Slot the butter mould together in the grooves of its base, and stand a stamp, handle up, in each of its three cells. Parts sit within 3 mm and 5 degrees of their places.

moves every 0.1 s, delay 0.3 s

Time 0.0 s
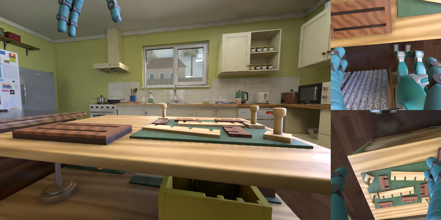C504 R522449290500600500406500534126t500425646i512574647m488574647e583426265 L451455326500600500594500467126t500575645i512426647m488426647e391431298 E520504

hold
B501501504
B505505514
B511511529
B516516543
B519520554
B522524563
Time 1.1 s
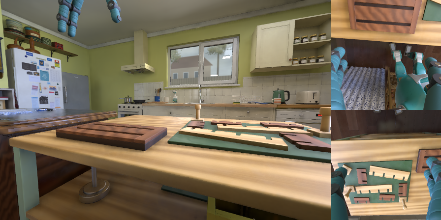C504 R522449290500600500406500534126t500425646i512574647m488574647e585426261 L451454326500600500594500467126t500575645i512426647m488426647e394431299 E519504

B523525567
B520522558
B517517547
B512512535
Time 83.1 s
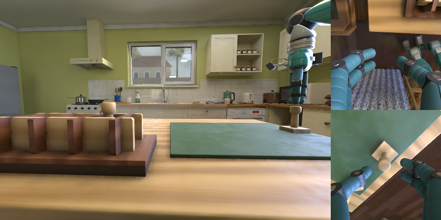C504 R599498352500600500574500567047t500468645i512531647m488532646e619449281 L398479279500600500600500494034t500526645i512475647m488475647e366439214 E479504

R498509497
R499510497
R500509499
R500509500
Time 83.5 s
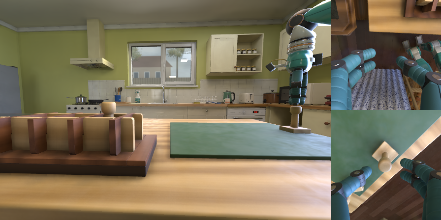C504 R599499352500600500574500567047t500468645i512531647m488532646e619449281 L398479279500600500600500494034t500526645i512475647m488475647e366439214 E479504

R500508500
R500506500
R500505500
hold
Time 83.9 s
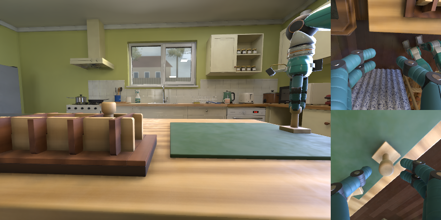C504 R599503351500600500574500567047t500468645i512531647m488532646e620449280 L398479279500600500600500494034t500526645i512475647m488475647e366439214 E479504

hold
hold
Rt500505500i500495500m500495500
R500500500
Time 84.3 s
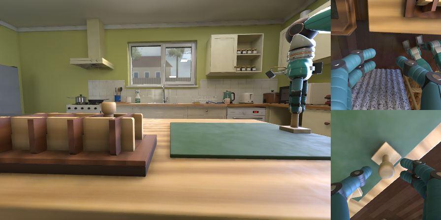C504 R599505351500600500574500567047t500468645i512531647m488532646e620449280 L398479279500600500600500494034t500526645i512475647m488475647e366439214 E479504

Rt500505500i500495500
Rt500505500i500495500m500495500
Rt500505500i500495500m500495500
Rt500505500i500495500
Rt500505500i500495500m500495500
Rt500505500i500495500m500496500
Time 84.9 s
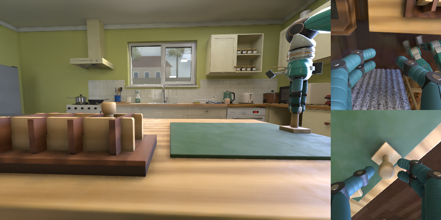C504 R599505351500600500574500567036t500473645i512526647m488526646e620449280 L398479279500600500600500494034t500526645i512475647m488475647e366439214 E479504

Rt500505500i500495500m500496500
Rt500505500i500495500m500496500
Rt500502500i500495500m500496500
Rt500499500i500500499m500496500
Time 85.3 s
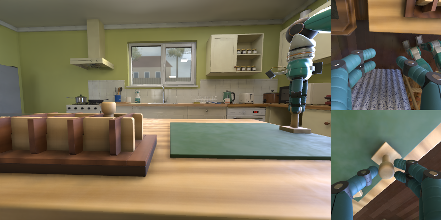C504 R599505351500600500574500567024t500479645i512520647m488521646e620449280 L398479279500600500600500494034t500526645i512475647m488475647e366439214 E479504

Ri500500499m500495500
Rt500506498i500496498m500498499
Rt500511496i500493498m500497498
Rt500509497i500494499m500498499
Ri500493499m500496499
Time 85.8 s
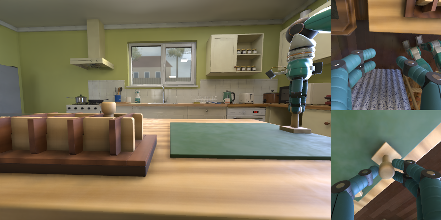C504 R599505351500600500574500567019t500480646i512518647m488516647e620449280 L398479279500600500600500494034t500526645i512475647m488475647e366439214 E479504

R497495499t500508497i500493498m500495498
R492486497
R479480493501500501500
R461481488t500508498i500493498
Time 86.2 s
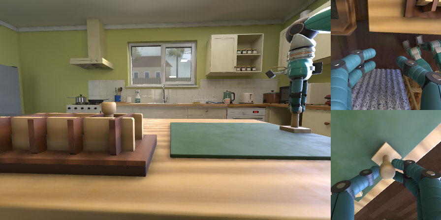C504 R599505351500600500574500567017t500483645i512517647m488517646e620449280 L398479279500600500600500494034t500526645i512475647m488475647e366439214 E479504

R448483484501500501500
R441484482502499502500
R440484482502500502500t500509497i500492498
R441484483501500502500t500510496i500491497m500494498
